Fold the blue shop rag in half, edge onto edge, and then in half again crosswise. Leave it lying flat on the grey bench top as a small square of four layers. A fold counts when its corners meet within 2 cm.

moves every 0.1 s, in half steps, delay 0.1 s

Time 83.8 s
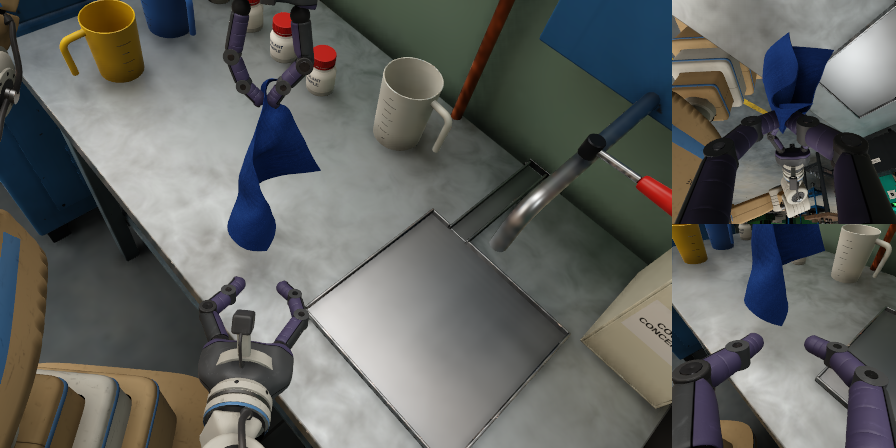C557 R490641316505538592600500494035t500474646i500526647e469626200 L490605359498593463600500494000t500508646i500492647e433547395

hold
hold
hold
hold
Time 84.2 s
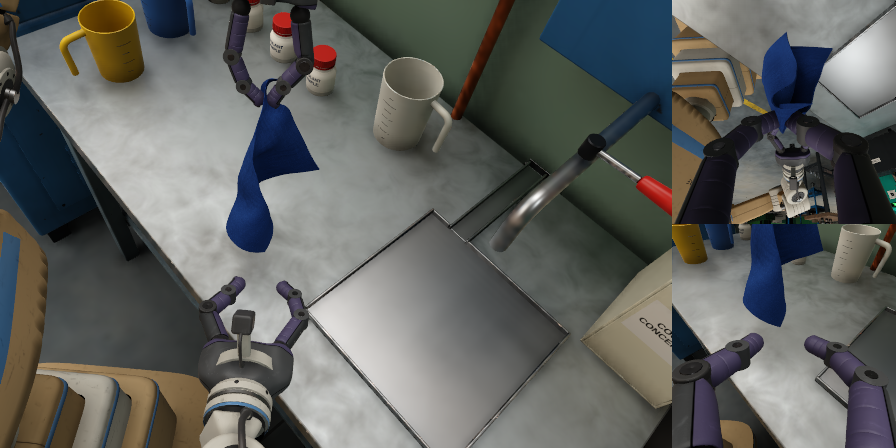C557 R490641316505538592600500494035t500474646i500526647e469626200 L490605359498593463600500494000t500508646i500492647e433547395

hold
hold
hold
hold
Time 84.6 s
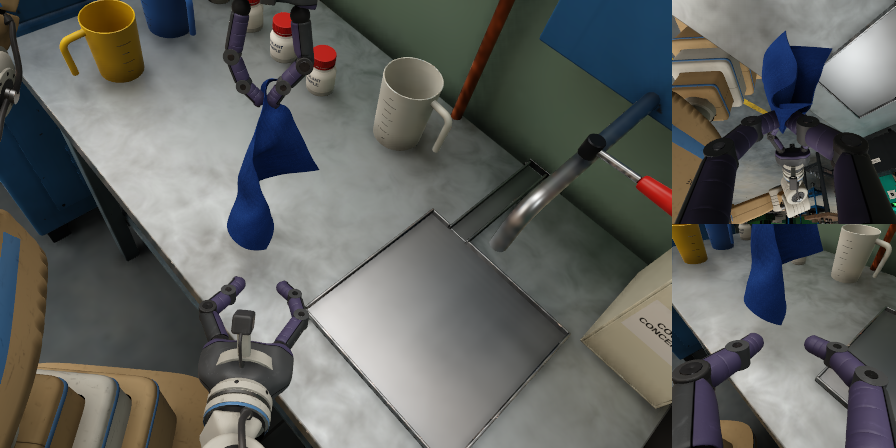C557 R490641316505538592600500494035t500474646i500526647e469626200 L490605359498593463600500494000t500508646i500492647e433547395

hold
hold
hold
hold
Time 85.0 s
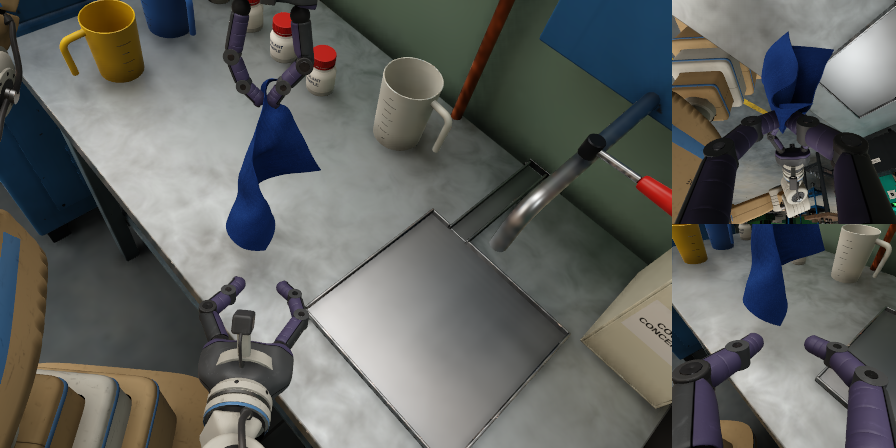C557 R490641316505538592600500494035t500474646i500526647e469626200 L490605359498593463600500494000t500508646i500492647e433547395

hold
hold
hold
hold
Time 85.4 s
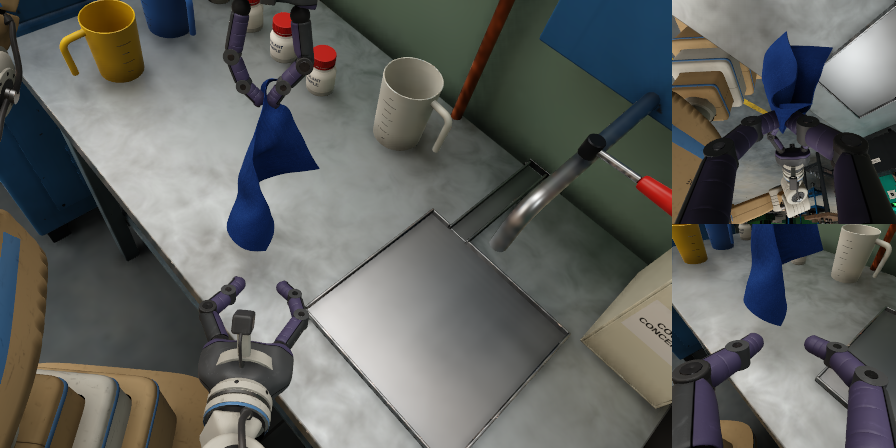C557 R490641316505538592600500494035t500474646i500526647e469626200 L490605359498593463600500494000t500508646i500492647e433547395

hold
hold
hold
hold
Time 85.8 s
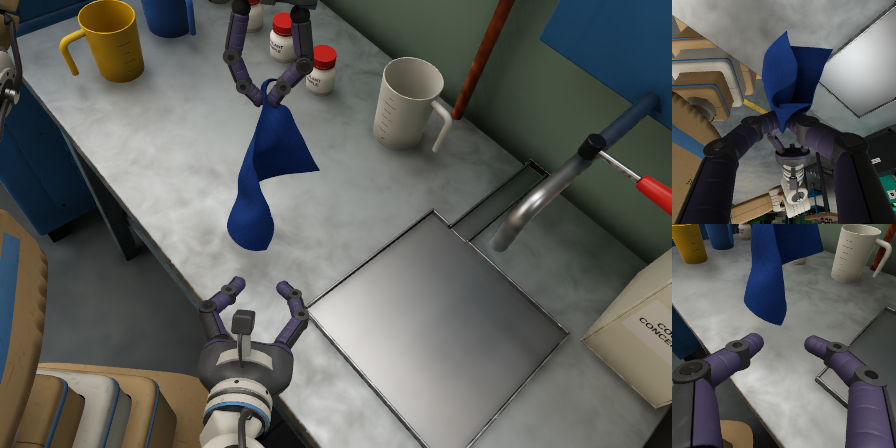C557 R490641316505538592600500494035t500474646i500526647e469626200 L490605359498593463600500494000t500508646i500492647e433547395

hold
R498496499503500500500 L497498497499520492500
R498492499506500500500 L497498497500540484500
R496490499507500498500 L496498499500548482500
R496490499507500498500 L497496497499548480500
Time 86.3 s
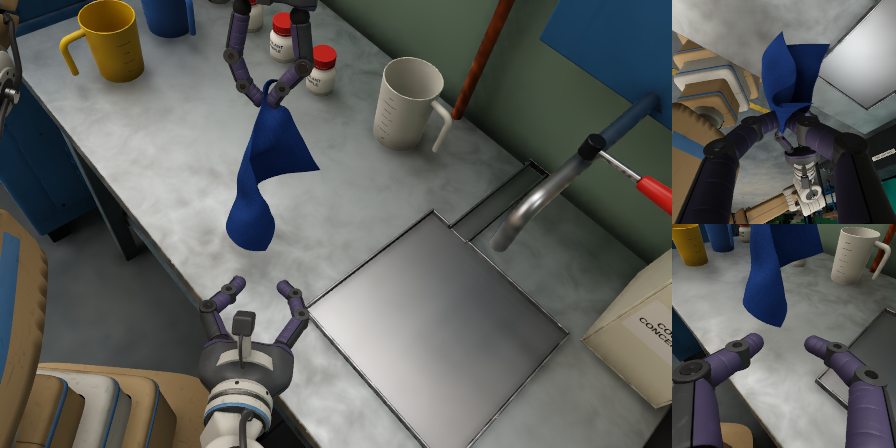C557 R490641317505536593600500494035t500474646i500526647e469627200 L490605359498593463598494479000t500508646i500491647e433546394

R496490499507500501500 L498496499499546480500
R496488499507500501500 L498498499499548480500
R496488499507502498500 L497498497499548480500
R494488500507502498500 L497496497499546480500
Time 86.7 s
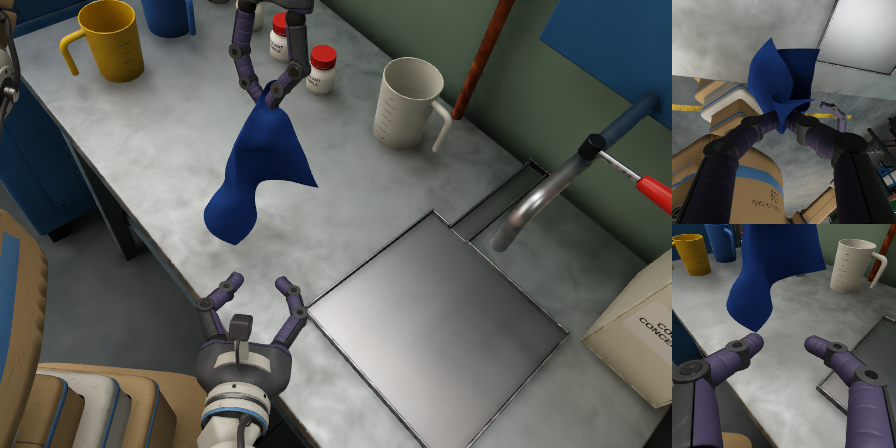C557 R490639317505531595600500494035t500474646i500526647e468629199 L490605360498593463581480445000t500508646i500491647e431545393

R494488500508500499500 L496496499499548480500
R496488502508498499500 L496498499499546483500
R497486500506500500500 L498496499500546482500
R496488499506500500500 L498496499499546480500
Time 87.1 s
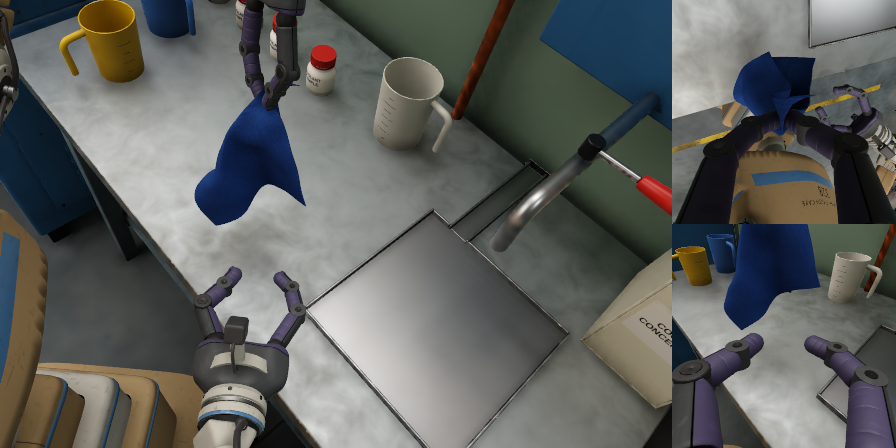C557 R489637317506526596600500494035t500474646i500526647e467631199 L489605360498593463553470421000t500507646i500491647e429543392

R496490499508500499500 L497498497499546480500e507504501
R494490500508500499500 L497498497499548480500
R496490499507500498500 L497496497499548480500
R496492499506500500500 L497496497499544483500e507498495
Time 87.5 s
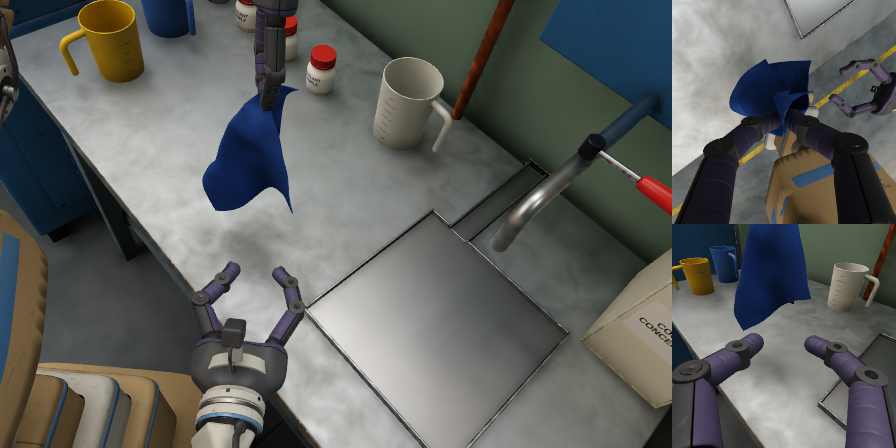C557 R489635318506521598600500494035t500474646i500526647e466633199 L490605359498593463517464408000t500507646i500491647e429543392

R498494499504500501500 L497496497501526490500
R498496499 L498498499
L498498499500502500500
hold
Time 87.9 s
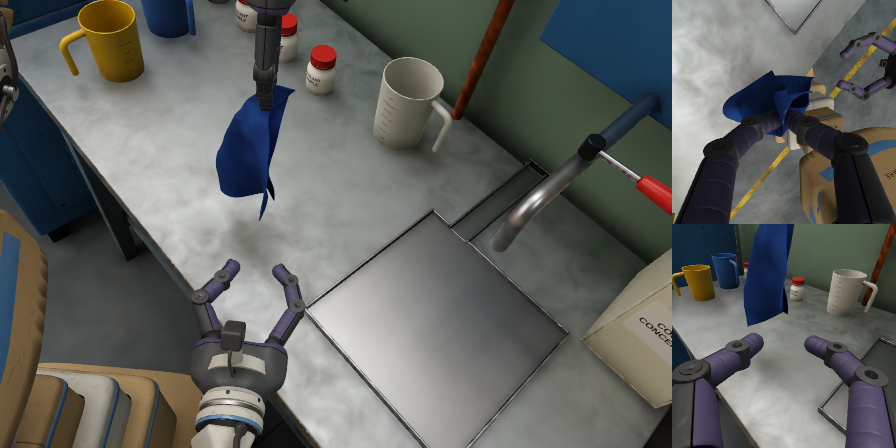C557 R489634318506518598600500494035t500474646i500526647e465635198 L490605360498593463494463407000t500508646i500491647e429543391

hold
hold
hold
hold
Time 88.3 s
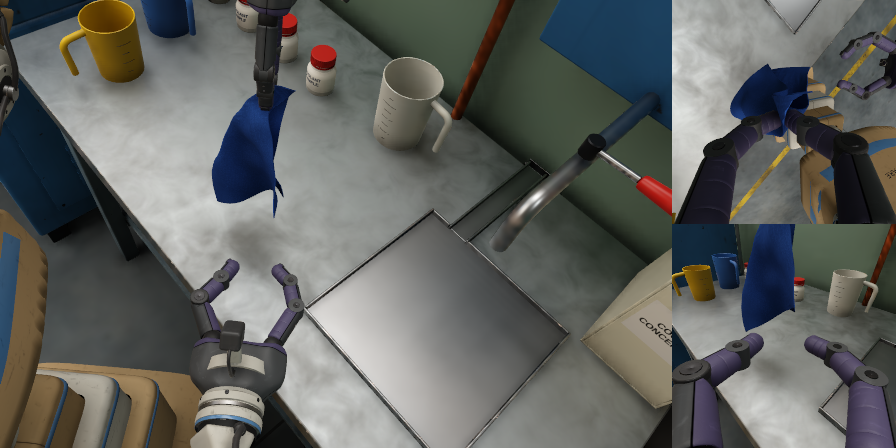C557 R489634318506518598600500494035t500474646i500526647e465635198 L490605360497593463494463407000t500508646i500491647e429543391

hold
hold
hold
hold
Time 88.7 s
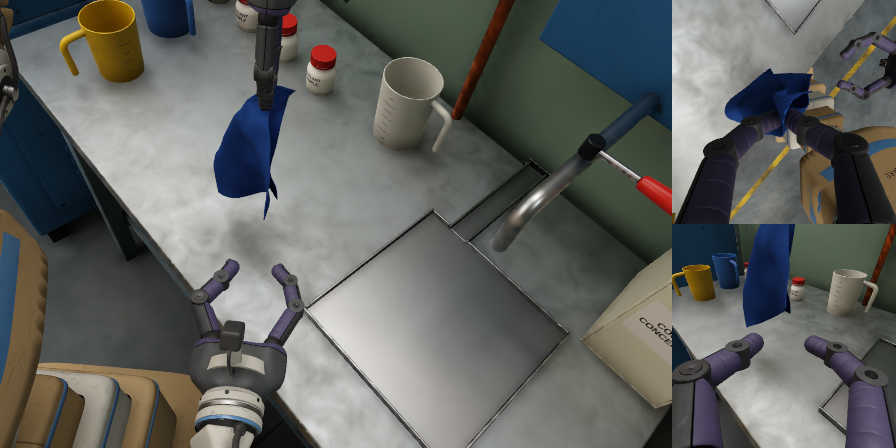C557 R489634318506518598600500494035t500474646i500526647e465635198 L490605360497593463494463407000t500508646i500491647e429543391

hold
hold
hold
hold
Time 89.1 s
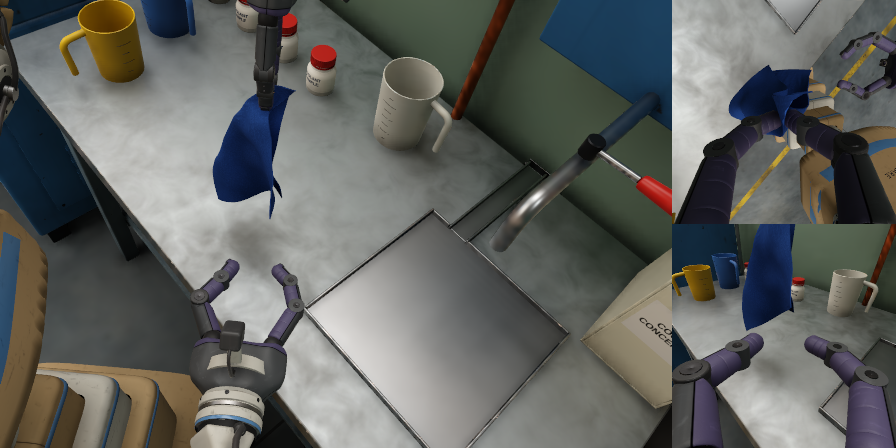C557 R489634318506518598600500494035t500474646i500526647e465635198 L490605360497593463494463407000t500508646i500491647e429543391

hold
hold
hold
hold
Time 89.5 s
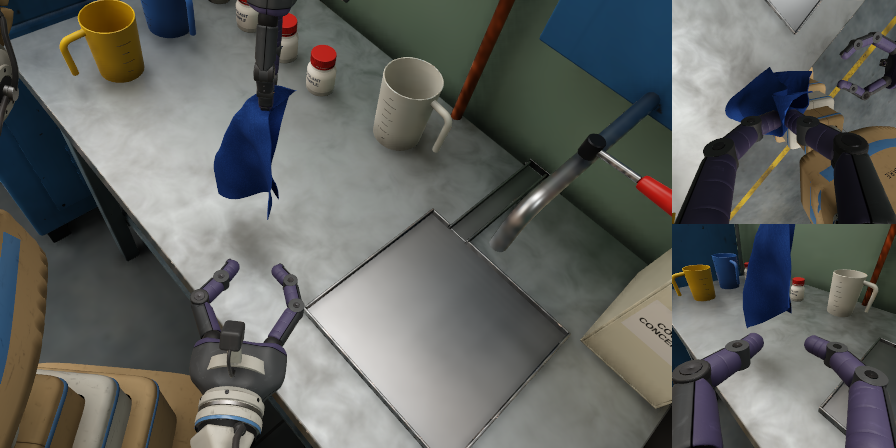C557 R489634318506518598600500494035t500474646i500526647e465635198 L490605360497593463494463407000t500508646i500491647e429543391

hold
hold
hold
hold
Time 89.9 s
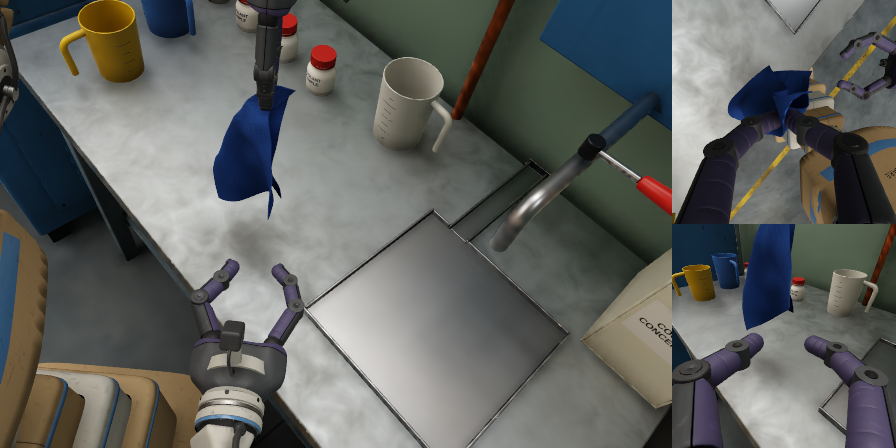C557 R489634318506518598600500494035t500474646i500526647e465635198 L490605360497593463494463407000t500508646i500491647e429543391

hold
hold
hold
hold
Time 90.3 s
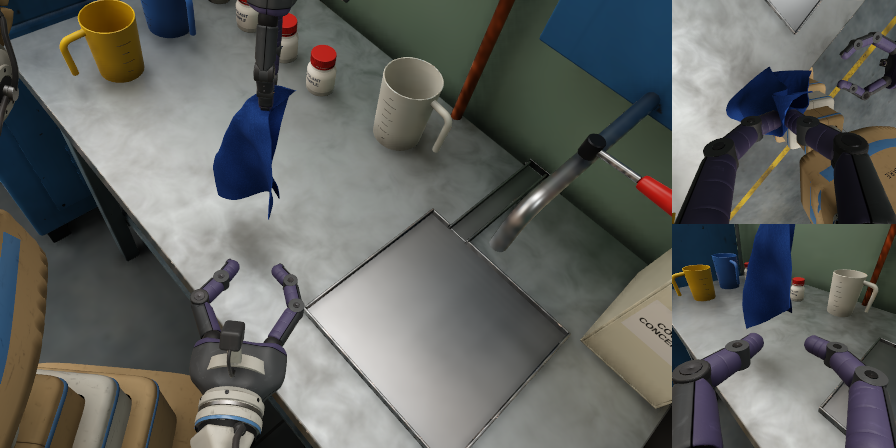C557 R489634318506518598600500494035t500474646i500526647e465635198 L490605360497593463494463407000t500508646i500491647e429543391

hold
hold
hold
hold
hold
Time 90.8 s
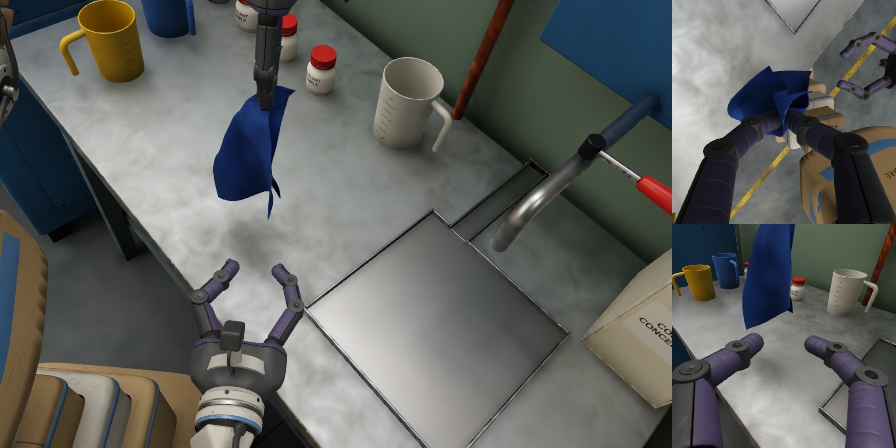C557 R489634318506518598600500494035t500474646i500526647e465635198 L490605360497593463494463407000t500508646i500491647e429543391

R501492520504498498500
R506488542508496499500
R505488549508494499500
R505488544508494499500
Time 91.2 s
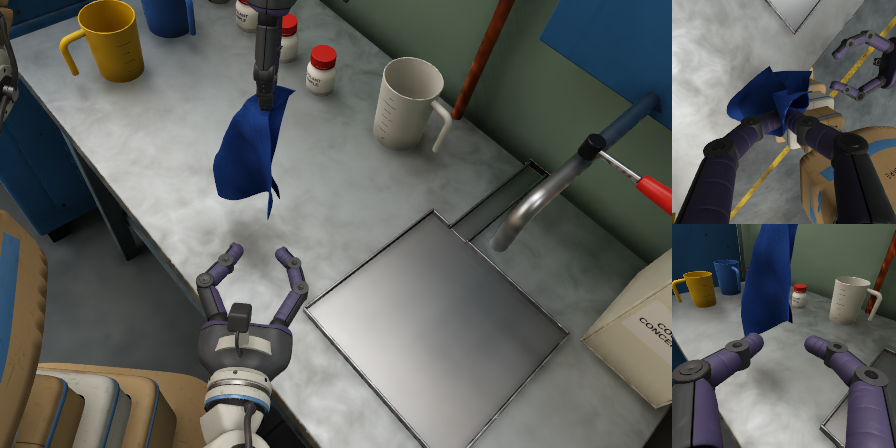C557 R490632324504514599600500496035t500474646i500526647e466635203 L490605360497593463494463407000t500508646i500491647e429543391

R504490538510496501500
R503492537511496499500
R500494537510496498500
R497496540508496499500
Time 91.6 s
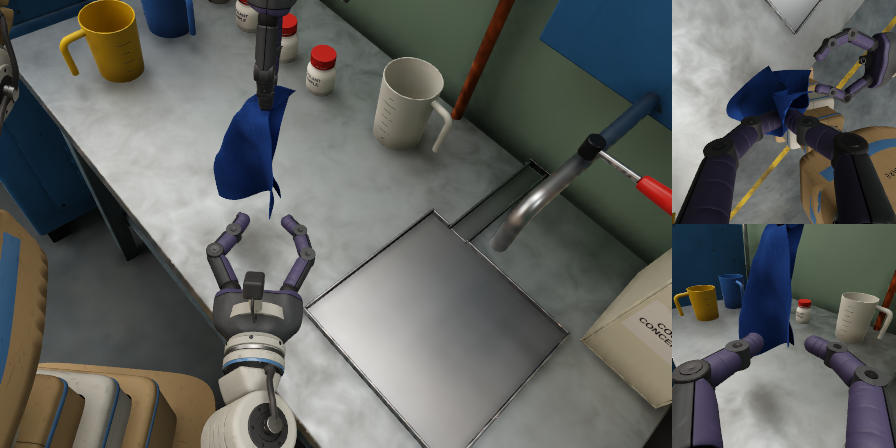C557 R491631333499507600600500501035t500474646i500526647e466635212 L490605360497593463494463407000t500508646i500491647e429543391

R496496547510496501500e501492548
R495498549508496499500e499490550
R496496529
R498496506
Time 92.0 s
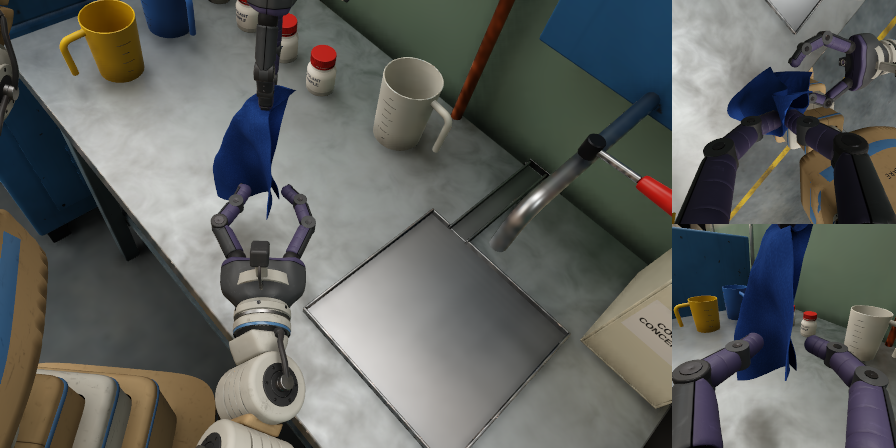C557 R490631344496501600600500504035t500474646i500526647e466634223 L490605360497593463494463407000t500508646i500491647e429543391

R497496497502500501500
hold
hold
hold
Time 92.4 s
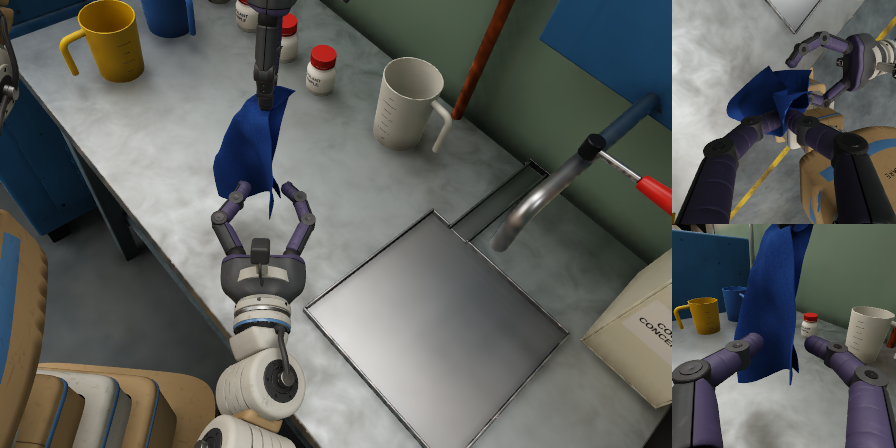C557 R490630344496501600600500504035t500474646i500526647e466634224 L490605360497593463494463407000t500508646i500491647e429543391

hold
hold
hold
hold
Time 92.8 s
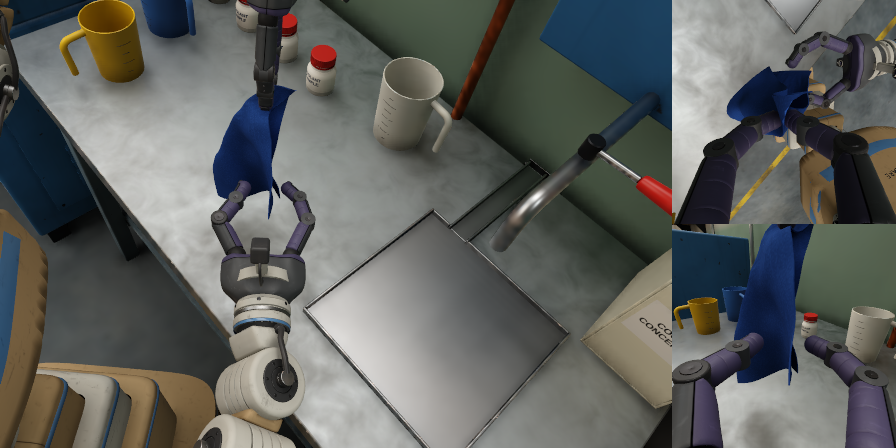C557 R490630344496501600600500504035t500474646i500526647e466634224 L490605360497593463494463407000t500508646i500491647e429543391

hold
hold
hold
hold
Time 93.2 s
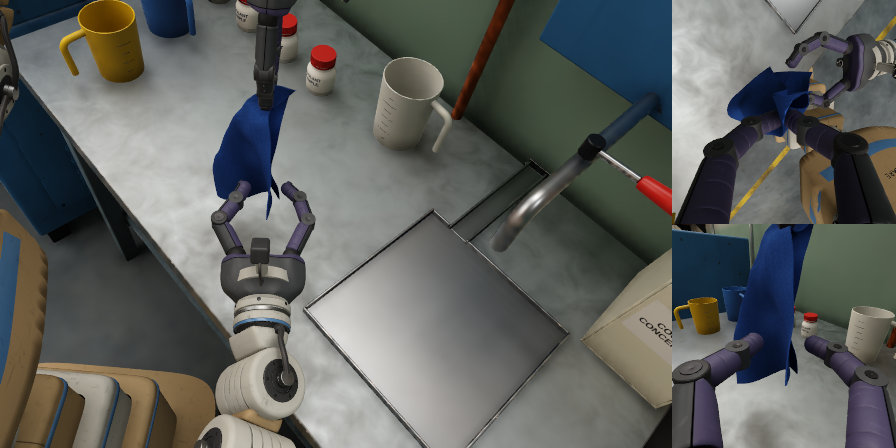C557 R490630344496501600600500504035t500474646i500526647e466634224 L490605360497593463494463407000t500508646i500491647e429543391

hold
hold
hold
hold
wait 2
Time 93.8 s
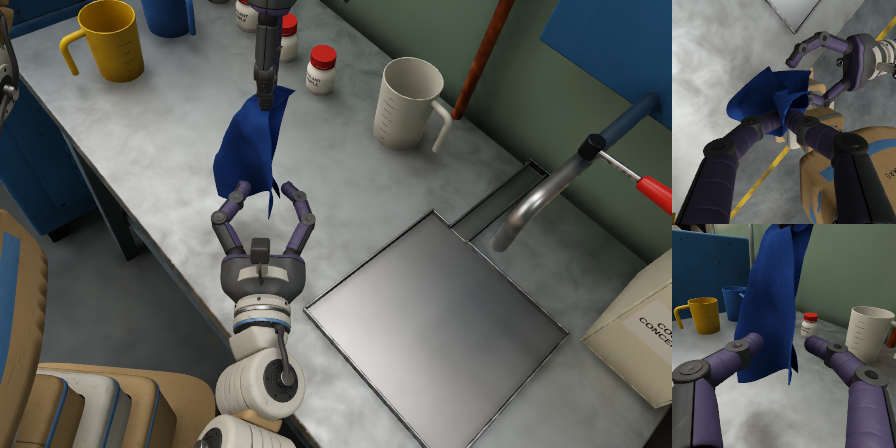C557 R490630344496501600600500504035t500474646i500526647e466634224 L490605360497593463494463407000t500508646i500491647e429543391

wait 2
Rt500505500i500495500
hold
Rt500505500i500495500
Rt500504500i500495500
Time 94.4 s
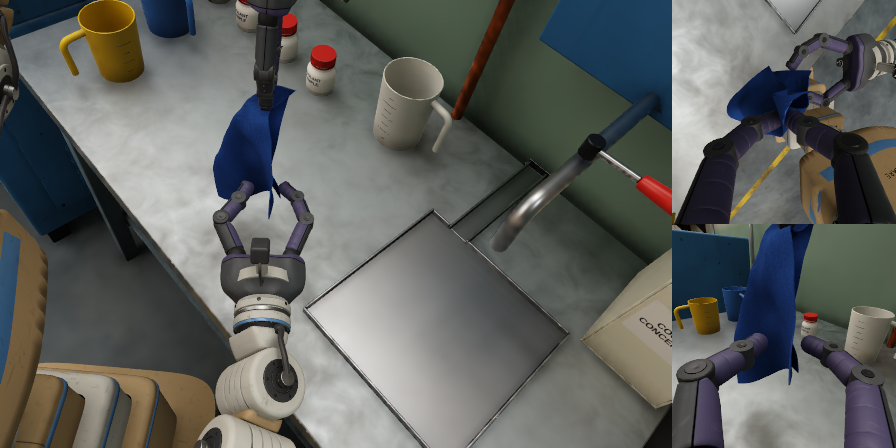C557 R490630344496501600600500504027t500478646i500522647e466634224 L490605360497593463494463407000t500508646i500491647e429543391

Rt500504500i500495500
Rt500504500i500495500
Rt500504500i500495500
Rt500504500i500495500
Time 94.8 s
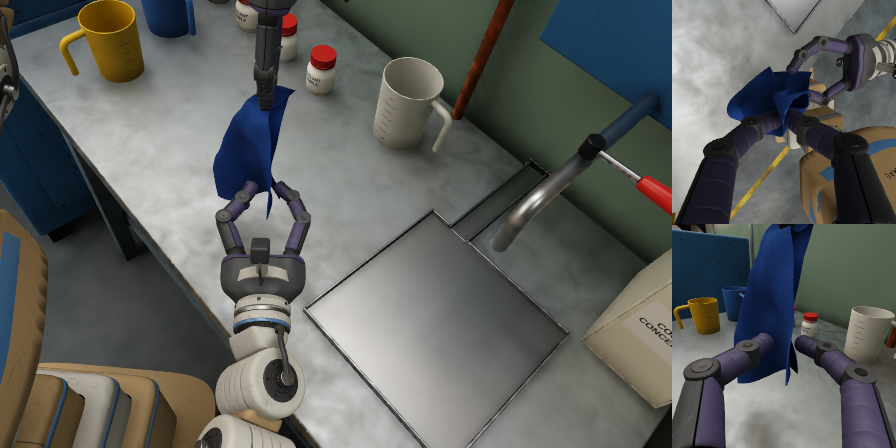C557 R490630344496501600600500504017t500483646i500517647e466634224 L490605360497593463494463407000t500508646i500491647e429543391

Rt500504500i500495500
Rt500504500i500495500
Rt500504500i500495500
Rt500504500i500495500
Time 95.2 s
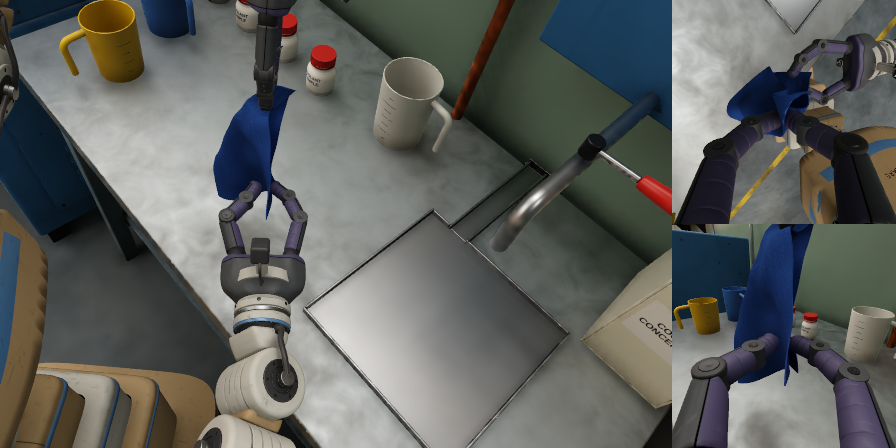C557 R490630344496501600600500504006t500488646i500511647e466634224 L490605360497593463494463407000t500508646i500491647e429543391

Rt500504500i500495500
Rt500504500i500495500
Rt500505500i500494500
Rt500506499i500493499
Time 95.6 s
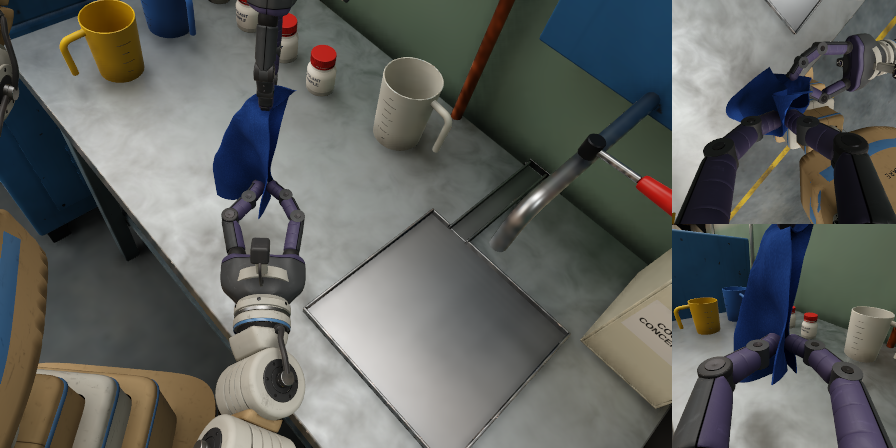C557 R490630344496501600600500504001t500491647i500508648e466634224 L490605360497593463494463407000t500508646i500491647e429543391

Rt500508496i500488494
Rt500522488i500470482
Rt500532479i500457467
Rt500535477i500453462
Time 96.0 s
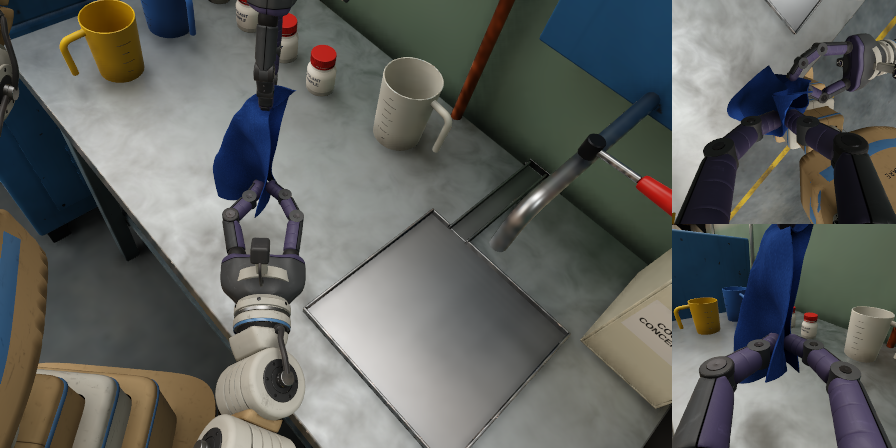C557 R490630344496501600600500504000t500491647i500507648e466634224 L490605360497593463494463407000t500508646i500491647e429543391

hold
hold
hold
hold
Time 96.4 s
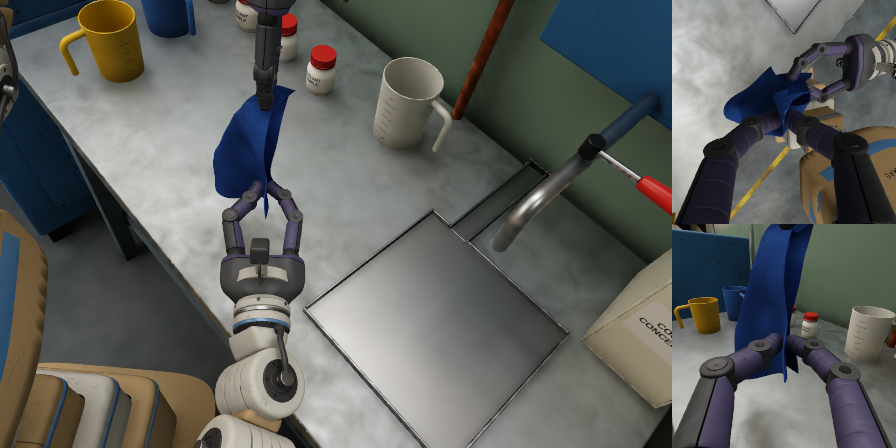C557 R490631344496501600600500504000t500492647i500507648e466634224 L490605360497593463494463407000t500508646i500491647e429543391

hold
hold
hold
hold
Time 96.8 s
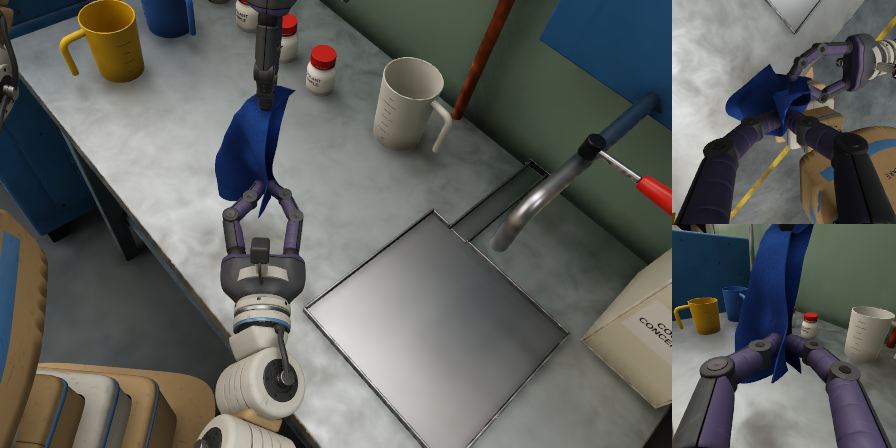C557 R490630344496501600600500504000t500492647i500507648e466634224 L490605360497593463494463407000t500508646i500491647e429543391

hold
hold
R497496497498500499500 L496498499
R494488495493502499500 L492504506
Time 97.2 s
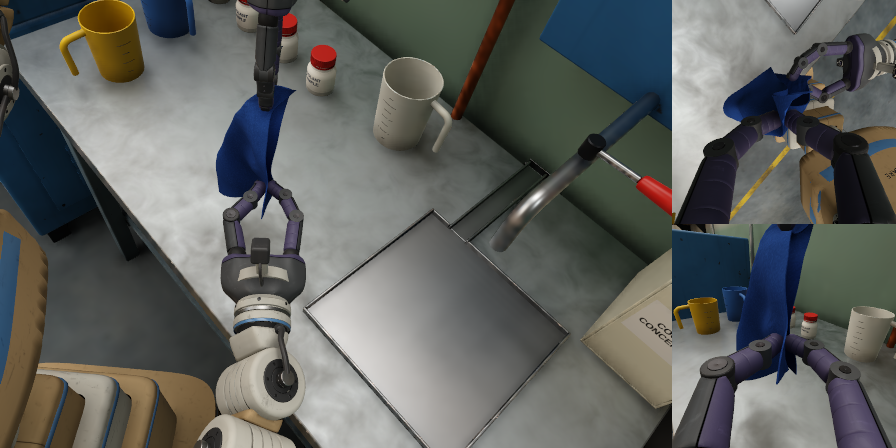C557 R490630344496501600600500504000t500493646i500507648e466634224 L490605360497593463494463407000t500508646i500491647e429543391

R490480494486504501500 L488512514
R482474493482506500500 L483520520e498516524
R475472492482506500500 L480526523e498524533
R471474494482504500500 L478528523
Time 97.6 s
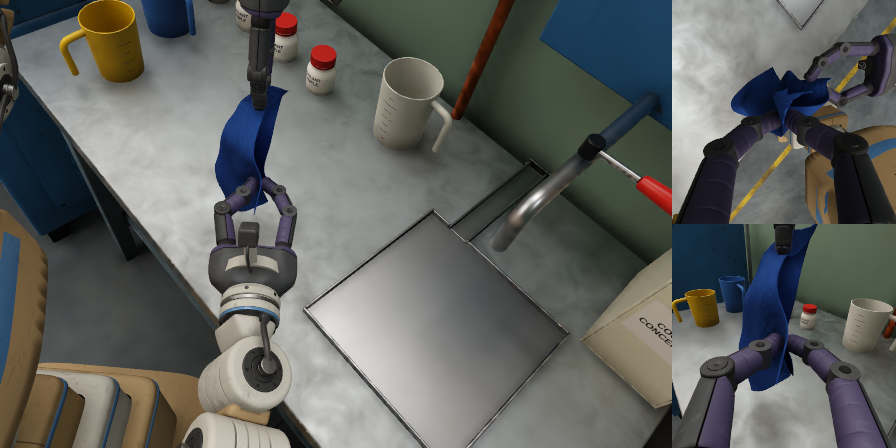C557 R488627343499512599600500501000t500493646i500507648e468630222 L487609363498593463494463407000t500508646i500491647e428544394

R467476493482504500500 L473532522
R465480491482504500500e508474507 L473532519
R467484493482506500500e505480515 L476530516
R471486494482506500500e506474518 L478524513
